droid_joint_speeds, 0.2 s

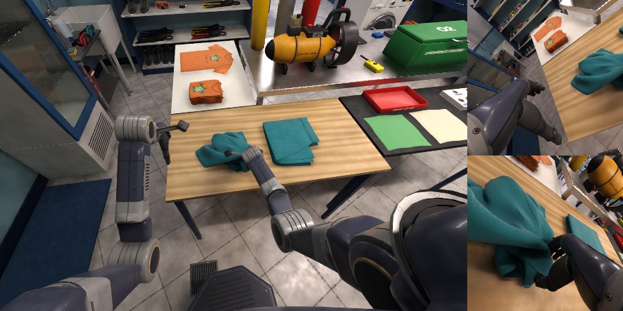R joints -7 28 5 45 -27 -41 40, 602 -215 824, 1 0 -100, 92 -39 1, 53, tips 15 15 124, 21 82 125, 4 83 125, -12 80 122, -27 81 109. L joints -9 32 -3 92 -5 -87 11, 557 109 1083, 0 0 -100, -100 0 0, 96, tips 15 12 123, 21 -106 124, 4 -106 125, -13 -107 122, -28 -104 102. Torso joints 749. Base. Camera 91 -30 1603, 59 -12 -80, -22 -98 -1

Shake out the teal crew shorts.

[0.00, 0.00, 0.00, 0.00, 0.00, 0.00, 0.00, 0.79, 0.005, 0.070, -0.017, 0.000, -0.044, -0.007, 0.000, -0.027, -0.004, 0.000, -0.014, 0.000, 0.000, -0.017, 0.001, 0.00, 0.00, 0.00, 0.00, 0.00, 0.00, 0.00, 0.00, 0.000, 0.000, 0.000, 0.000, 0.000, 0.000, 0.000, 0.000, 0.000, 0.000, 0.000, 0.000, 0.000, 0.000, 0.000, 0.000, 0.000, 0.000, 0.00]
